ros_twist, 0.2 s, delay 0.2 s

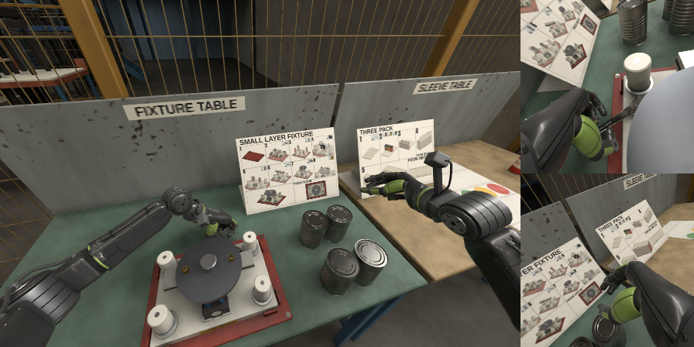R 514 -307 238, 55 60 -57, 74 -68 0, 23, tips 15 28 124, 24 66 126, 6 65 125, -10 41 66, -21 39 59. L 483 120 26, -26 -8 -96, -67 73 12, 12, tips 18 -28 107, 17 -66 108, 6 -44 74, -10 -40 66, -21 -39 59. Base. Camera 110 -1 583, 80 0 -60, 0 -100 0

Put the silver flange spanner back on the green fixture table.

right_twist: {linear: {x: 0.000, y: 0.000, z: 0.000}, angular: {x: 0.00, y: 0.00, z: 0.00}}
right_gripper: {position: 0.023}
right_thumb: {thumb_x: 0.000, thumb_y: 0.000, thumb_z: 0.000}
right_index: {index_x: 0.000, index_y: 0.000, index_z: 0.000}
right_middle: {middle_x: 0.000, middle_y: 0.000, middle_z: 0.000}
right_ring: {ring_x: 0.000, ring_y: 0.000, ring_z: 0.000}
right_little: {little_x: 0.000, little_y: 0.000, little_z: 0.000}
left_twist: {linear: {x: -0.003, y: -0.002, z: -0.008}, angular: {x: 0.00, y: 0.00, z: 0.00}}
left_gripper: {position: 0.012}
left_thumb: {thumb_x: 0.000, thumb_y: 0.000, thumb_z: 0.000}
left_index: {index_x: 0.000, index_y: 0.000, index_z: 0.000}
left_middle: {middle_x: 0.000, middle_y: 0.000, middle_z: 0.000}
left_ring: {ring_x: 0.000, ring_y: 0.000, ring_z: 0.000}
left_little: {little_x: 0.000, little_y: 0.000, little_z: 0.000}
cmd_vel: {linear: {x: 0.000, y: 0.000}, angular: {z: 0.00}}
